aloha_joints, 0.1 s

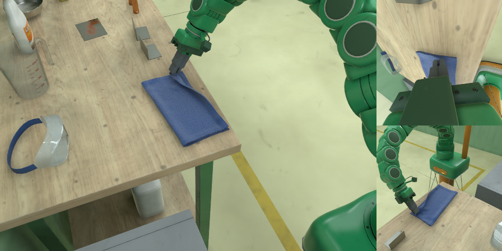R joints -39 16 21 14 8 23 -5, 722 324 34, -8 56 -82, 10 -82 -57, 4. Camera -78 571 728, 62 -22 -76, -36 -93 -2
[-0.686, 0.281, 0.373, 0.242, 0.142, 0.407, -0.083, 0.05]

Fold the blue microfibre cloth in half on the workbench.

[-0.687, 0.282, 0.382, 0.243, 0.151, 0.400, -0.076, 0.07]
